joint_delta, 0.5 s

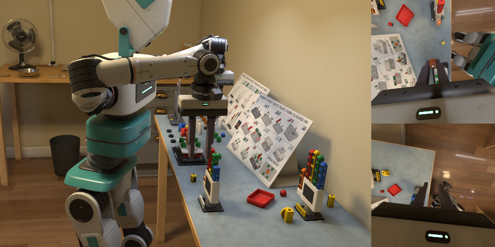R joints 138 57 -123 100 -65 95 100, 430 -331 1118, 0 0 -100, -90 -44 0, 36. L joints 112 26 -87 104 -67 97 17, 387 74 1110, 0 1 -100, -88 -47 0, 20. Torso joints 390. Base. Camera 640 -1334 1553, -23 92 -32, 96 26 5

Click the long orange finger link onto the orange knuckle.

R500499500499501500500500 L491241500246480490481480 B500500500
